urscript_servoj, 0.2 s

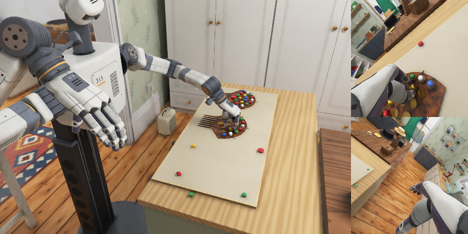R joints 121 83 -70 113 -85 103 -149, 400 -400 442, 0 0 -100, 100 0 0, 96, tips 15 -12 123, 21 106 124, 4 106 125, -13 107 122, -28 104 102. L joints 28 60 -38 110 40 -64 41, 543 329 32, 0 0 -100, -100 0 0, 4, tips 15 -34 124, 15 -62 126, 7 -45 63, -10 -43 56, -22 -42 51. Torso joints 722. Base. Camera 738 -768 759, -34 78 -52, 92 38 -4
servoj([2.1081, 1.4399, -1.2155, 1.9779, -1.4844, 1.8041, -2.5946]) # right
rq_move(0) # right
set_thumb([0.015, -0.012, 0.123]) # right
set_index([0.021, 0.106, 0.124]) # right
set_middle([0.004, 0.106, 0.125]) # right
set_ring([-0.013, 0.107, 0.122]) # right
set_little([-0.028, 0.104, 0.102]) # right
servoj([0.4813, 1.0488, -0.6572, 1.9138, 0.6981, -1.1086, 0.7069]) # left
rq_move(245) # left
set_thumb([0.015, -0.034, 0.124]) # left
set_index([0.015, -0.062, 0.126]) # left
set_middle([0.007, -0.045, 0.063]) # left
set_ring([-0.010, -0.043, 0.056]) # left
set_little([-0.022, -0.042, 0.051]) # left
set_torso([0.722])
set_base([0.000, 0.000, 0.0000])

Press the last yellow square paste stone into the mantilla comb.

servoj([2.1090, 1.4408, -1.2148, 1.9779, -1.4836, 1.8048, -2.5953]) # right
servoj([0.5067, 1.0578, -0.6478, 1.9450, 0.7282, -1.1471, 0.6988]) # left
rq_move(232) # left
set_thumb([0.015, -0.031, 0.124]) # left
set_index([0.015, -0.065, 0.125]) # left
set_little([-0.021, -0.041, 0.051]) # left
set_base([0.000, 0.000, 0.0001])
